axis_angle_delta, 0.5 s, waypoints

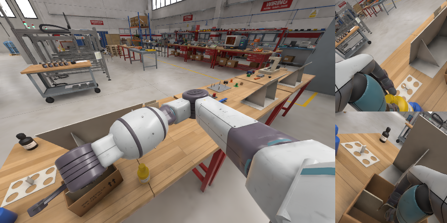R 565 84 938, 5 1 -100, 97 23 5, 0, tips 21 49 152, 29 67 154, 5 68 154. L 580 382 1157, 0 0 -100, -94 34 0, 20, tips 21 -36 153, 29 -75 155, 5 -78 154. Base. Head -34 34. Camera 208 -50 1414, 68 -46 -57, -56 -83 0

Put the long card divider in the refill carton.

right position: 0.0 -0.1 -0.8; gripper: 0.0; thumb: 0.1 1.4 -0.5; index: 0.0 -1.0 -0.4; middle: 0.1 -0.5 -0.2
left position: 0.0 0.0 0.0; gripper: 0.5; thumb: 0.0 -1.6 -0.4; index: 0.0 0.6 -0.2; middle: 0.1 0.9 -0.4
base: 0.0 0.0 0.0
